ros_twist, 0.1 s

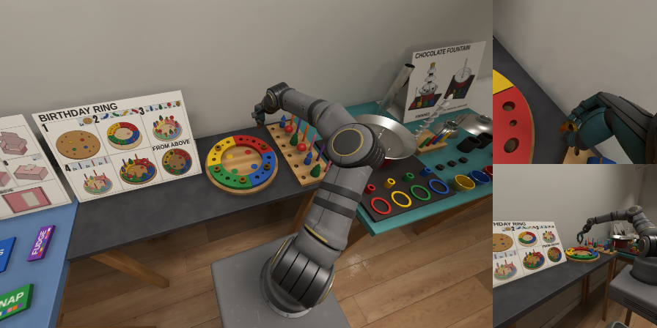R 615 -130 83, 0 -1 -100, 100 0 0, 17, tips 13 23 105, 18 54 105, 3 53 105. Base. Camera 12 133 616, 60 -20 -78, -32 -95 0

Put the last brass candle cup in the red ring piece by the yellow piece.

twist: {linear: {x: -0.036, y: 0.170, z: 0.001}, angular: {x: 0.00, y: 0.00, z: 0.00}}
gripper: {position: 0.002}
thumb: {thumb_x: 0.010, thumb_y: 0.011, thumb_z: -0.010}
index: {index_x: -0.001, index_y: -0.011, index_z: -0.001}
middle: {middle_x: -0.003, middle_y: -0.015, middle_z: -0.002}
cmd_vel: {linear: {x: 0.000, y: 0.000}, angular: {z: 0.00}}
